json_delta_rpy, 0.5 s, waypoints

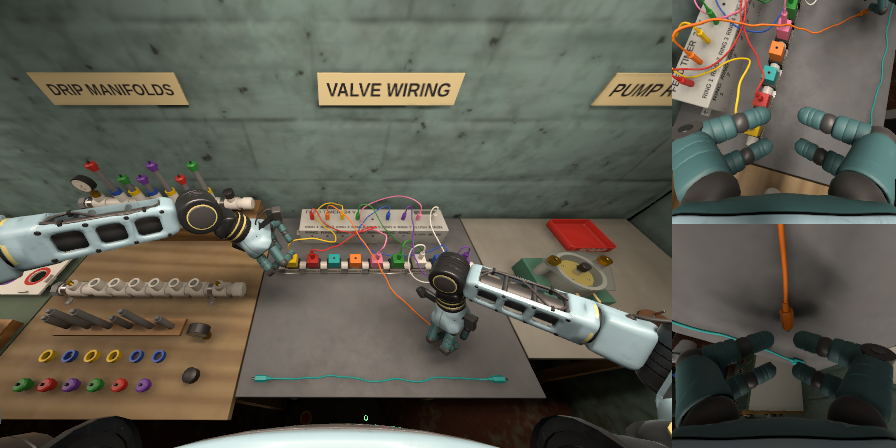R 281 -291 37, -35 -26 -90, 60 -80 0, 16, tips 19 -16 109, 19 16 109, -19 16 109, -19 -16 109. L 441 113 190, 15 -58 -80, -97 -25 0, 23, tips 19 19 109, 19 -19 110, -19 -19 109, -19 19 109. Base. Head 0 49. Camera 131 0 649, 66 0 -75, 0 -100 0

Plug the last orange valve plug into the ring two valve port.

{"right": {"position": {"x": 8.7, "y": -0.6, "z": -39.8}, "rotation": {"roll": 0.0, "pitch": 0.2, "yaw": 4.4}, "thumb": {"thumb_x": 0.0, "thumb_y": -0.2, "thumb_z": 0.1}, "index": {"index_x": 0.0, "index_y": 0.2, "index_z": 0.1}, "middle": {"middle_x": 0.0, "middle_y": 0.3, "middle_z": 0.2}, "ring": {"ring_x": 0.0, "ring_y": -0.3, "ring_z": 0.2}}, "left": {"thumb": {"thumb_x": 0.0, "thumb_y": 0.4, "thumb_z": 0.1}, "index": {"index_x": 0.0, "index_y": 0.1, "index_z": 0.1}, "middle": {"middle_x": 0.0, "middle_y": 0.4, "middle_z": 0.1}, "ring": {"ring_x": 0.0, "ring_y": 0.2, "ring_z": 0.1}}, "base": {"forward": 0.0, "left": -0.1, "turn_left": 0.0}}
